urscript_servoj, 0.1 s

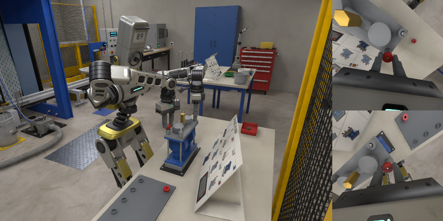R joints 132 30 -120 110 -58 74 83, 387 -109 247, 0 0 -100, -30 -95 0, 27. L joints 103 31 -88 98 -78 97 -85, 431 98 245, 0 0 -100, -44 90 0, 28. Torso joints 382. Base. Camera 877 -859 696, -51 77 -39, 83 55 -1
servoj([2.2964, 0.5249, -2.0966, 1.9166, -1.0089, 1.2925, 1.4477]) # right
rq_move(192) # right
servoj([1.7945, 0.5336, -1.5352, 1.7189, -1.3599, 1.6883, -1.4829]) # left
rq_move(191) # left
set_torso([0.382])
set_base([0.000, 0.000, 0.0000])

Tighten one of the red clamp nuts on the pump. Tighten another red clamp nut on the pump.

servoj([2.3535, 0.4937, -2.1685, 1.9167, -0.9564, 1.2404, 1.9047]) # right
rq_move(215) # right
servoj([1.7677, 0.5343, -1.5015, 1.7205, -1.3786, 1.7096, -1.9839]) # left
rq_move(210) # left
set_base([0.000, 0.000, 0.0002])
